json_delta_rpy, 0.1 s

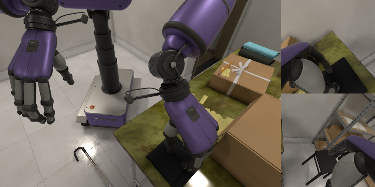R 750 37 914, 0 0 -100, 100 0 0, 168, tips 26 -18 216, 37 182 218, 7 183 219, -22 184 213, -49 181 180. L 886 509 800, 0 0 -100, -71 -70 0, 22, tips 36 -47 218, 37 -115 220, 10 -76 130, -17 -71 117, -37 -68 105. Camera 1140 380 1355, -71 -5 -71, -9 100 1

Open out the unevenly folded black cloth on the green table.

{"left": {"position": {"x": -0.9, "y": -0.2, "z": -3.5}}}
